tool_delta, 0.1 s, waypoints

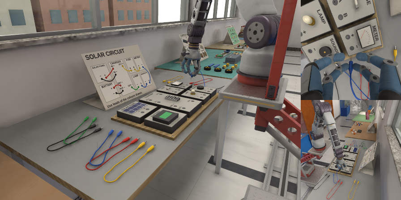R 237 344 1265, -7 100 -5, -62 0 79, 23, tips 18 -20 130, 18 19 130, -18 11 144, -18 -12 145. Base. Camera 451, 0 37 93, 100 1 0

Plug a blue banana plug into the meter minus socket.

R531502511502470500501t500499500i500500500m500491497r500508497
